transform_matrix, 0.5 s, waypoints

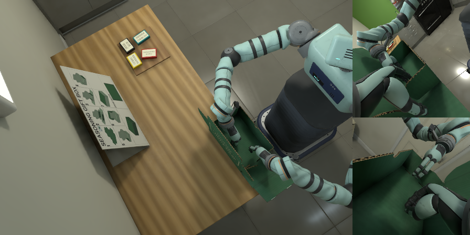R 568 -23 893, 0 1 -100, 4 100 1, 0, tips 12 37 102, 18 44 104, 3 45 104. L 526 106 921, 2 1 -100, -14 99 1, 66, tips 13 0 105, 17 -78 105, 3 -79 105. Base. Camera 869 200 2190, -10 -33 -94, -86 51 -9
right matrix: -0.999 0.039 -0.002 0.568 0.039 0.999 0.015 -0.023 0.002 0.015 -1.000 0.893; gripper: 0.000; thumb: 0.012 0.037 0.102; index: 0.018 0.044 0.104; middle: 0.003 0.045 0.104
left matrix: -0.990 -0.140 0.025 0.526 -0.140 0.990 0.012 0.106 -0.026 0.008 -1.000 0.921; gripper: 0.066; thumb: 0.013 0.000 0.105; index: 0.017 -0.078 0.105; middle: 0.003 -0.079 0.105
base: 0.000 0.000 0.000

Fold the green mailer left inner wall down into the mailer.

right matrix: -0.999 0.039 -0.004 0.569 0.039 0.999 0.006 -0.025 0.004 0.005 -1.000 0.882; thumb: 0.013 0.040 0.102; index: 0.018 0.042 0.103; middle: 0.003 0.045 0.105
left matrix: -0.986 -0.161 0.033 0.528 -0.161 0.987 0.012 0.104 -0.035 0.007 -0.999 0.919; gripper: 0.050; thumb: 0.013 -0.007 0.105; index: 0.017 -0.069 0.105; middle: 0.003 -0.070 0.105
